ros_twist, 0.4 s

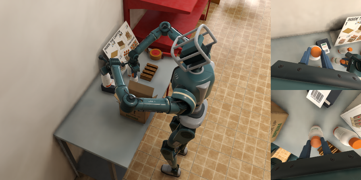R 486 -109 1003, 0 0 -100, 77 -64 0, 32. L 603 113 1207, 52 -25 -82, -43 -90 0, 33. Base. Camera -48 1089 2432, 25 -58 -78, -92 -39 -1

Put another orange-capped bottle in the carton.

right_twist: {linear: {x: 0.000, y: 0.000, z: 0.000}, angular: {x: 0.00, y: 0.00, z: 0.00}}
right_gripper: {position: 0.011}
left_twist: {linear: {x: -0.137, y: -0.002, z: 0.077}, angular: {x: 0.01, y: 0.00, z: -0.62}}
left_gripper: {position: 0.024}
cmd_vel: {linear: {x: 0.000, y: 0.000}, angular: {z: 0.000}}
